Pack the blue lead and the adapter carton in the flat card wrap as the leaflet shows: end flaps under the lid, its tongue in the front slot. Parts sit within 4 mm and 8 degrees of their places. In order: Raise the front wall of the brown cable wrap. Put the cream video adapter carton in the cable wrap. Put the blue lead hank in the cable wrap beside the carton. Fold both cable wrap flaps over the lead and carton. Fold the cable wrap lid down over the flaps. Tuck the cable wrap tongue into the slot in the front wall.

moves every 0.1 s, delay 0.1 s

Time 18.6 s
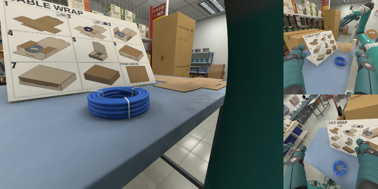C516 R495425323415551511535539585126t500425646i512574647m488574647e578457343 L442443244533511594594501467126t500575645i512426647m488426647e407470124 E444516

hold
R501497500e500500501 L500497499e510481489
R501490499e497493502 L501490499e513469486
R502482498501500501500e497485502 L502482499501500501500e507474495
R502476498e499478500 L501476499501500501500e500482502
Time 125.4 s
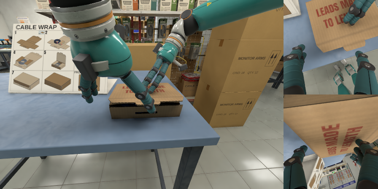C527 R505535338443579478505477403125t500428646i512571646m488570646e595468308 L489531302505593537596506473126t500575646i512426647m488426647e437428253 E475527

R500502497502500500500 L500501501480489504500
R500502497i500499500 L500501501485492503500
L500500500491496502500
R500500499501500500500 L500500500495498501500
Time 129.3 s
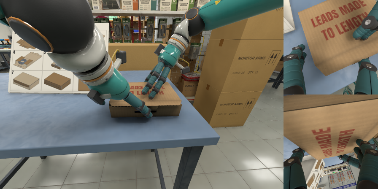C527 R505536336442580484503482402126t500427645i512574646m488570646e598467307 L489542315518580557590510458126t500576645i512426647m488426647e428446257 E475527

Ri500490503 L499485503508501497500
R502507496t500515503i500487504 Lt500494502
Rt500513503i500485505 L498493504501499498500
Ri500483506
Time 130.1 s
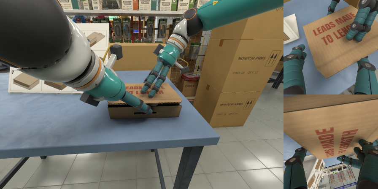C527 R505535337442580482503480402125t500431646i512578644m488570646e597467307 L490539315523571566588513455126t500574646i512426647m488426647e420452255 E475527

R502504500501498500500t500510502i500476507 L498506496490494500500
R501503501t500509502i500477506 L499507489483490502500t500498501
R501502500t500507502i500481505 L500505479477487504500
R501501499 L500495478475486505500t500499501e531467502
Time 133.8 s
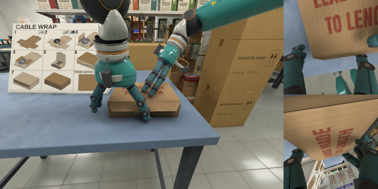C527 R505535336443579479502475403126t500425644i512571646m488570646e597467308 L487544311498598517597506477126t500574646i512426647m488426647e437448261 E475527

Rt500515505
Rt500515505 L499498504
R499500495498499500500t500516504 L499498506t500498501
R499499495497499500500t500516504 L499497507
L499498507
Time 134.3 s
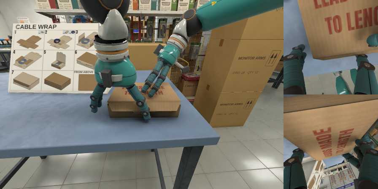C527 R505535336443579479502475403126t500426645i512571646m488570646e597468308 L487544311498598517597506477126t500575646i512426647m488426647e437449261 E475527

Rt500517505 L499498507
Lt500497501
hold
Rt500518505
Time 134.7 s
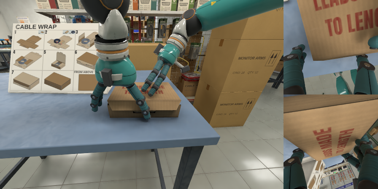C527 R505535336443579478502474403126t500426645i512571646m488570646e597468308 L487543312498598517597506476126t500575646i512426647m488426647e437449261 E475527

hold
Rt500518505
R499502494499499500500t500519504 L499499505
R499502493501499500500 L499500506
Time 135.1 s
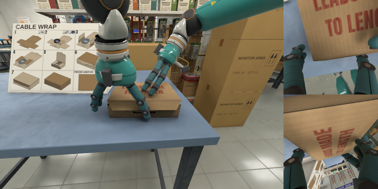C527 R505535336443579478502474403126t500427645i512571646m488570646e597468308 L487544312498598517597506476126t500575646i512426647m488426647e437449261 E475527

R499503493502499500500 L499501507
R499503493502499500500t500518504 L499501507t500497501
R499503493501499500500 L499501507
Ri500499501
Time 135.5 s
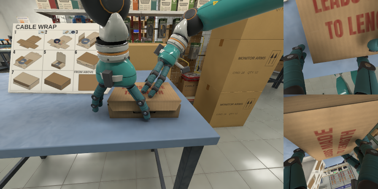C527 R505535336443580481502478402125t500429645i512571646m488570646e598467307 L487545312498598517597506476126t500575645i512426647m488426647e438450261 E475527

Rt500517504
hold
Ri500498501
R499502493500499500500
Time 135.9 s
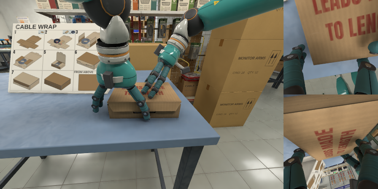C527 R505535336443580482502479402124t500429645i512572646m488570646e598467307 L487545313498598517597506476126t500575645i512426647m488426647e438450261 E475527

R499504493501499500500 L499499506
R499505493502499500500 Lt500498501
R499505493i500497501 L499498506499496500500
R500504494501499499500t500516504
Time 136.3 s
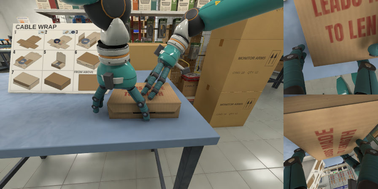C527 R505536335442580483502481402124t500430646i512572646m488570646e599467307 L487546313498598517597506477126t500575646i512426647m488426647e438451261 E475527

R500504494 L499496506500496499500
Rt500515504i500495501
Ri500495502
Rt500515504i500495502
Rt500515504 L499496505
R500504496i500494502 L499497503
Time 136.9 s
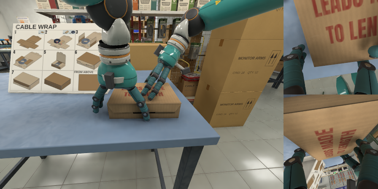C527 R505536335443580484502482402124t500429646i512572646m488570646e599467307 L487546313497599516597507477126t500575646i512426647m488426647e439451262 E475527

R500504497t500514504 L499497501
R500503498i500493502 L499498500
R500503499 L499498500
R500503500t500512503i500492503 L500499499
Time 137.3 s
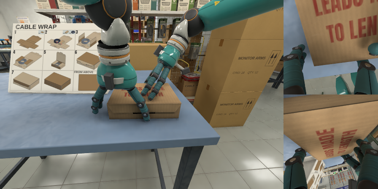C527 R505536336443580483502481402123t500431647i512573646m488570646e598467307 L487546312497599516597506478126t500575646i512426647m488426647e439451261 E475527

R500503500t500510502i500491503 L500499498
R500503500t500509502i500490504 L499499498t500499500
R500502501t500507501i500489503 L499499497
R499502501t500505501i500488504 L500499496
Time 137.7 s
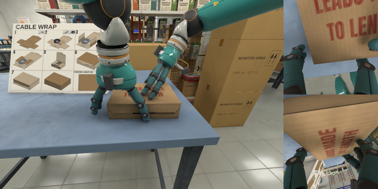C527 R505536336443580483502481402121t500434647i512574646m488570646e598467307 L487546311497599516598506480126t500573646i512426647m488426647e438450261 E475527

R499502501500500500500i500488503 L501498493502501499500t500501500
R500502501t500502500 L500497489505502499500e496486495
R500502501t500501500 L500497489504502499500t500502500e497486495
Rt500499500 L500498494
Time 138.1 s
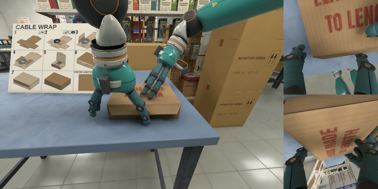C527 R505537337443580483502480402117t500435647i512569647m488570646e597468307 L487545308499598521597506478126t500574646i512426647m488426647e437448260 E475527

Rt500498499
Rt500497499
Rt500496499i500493502
Rt500496499
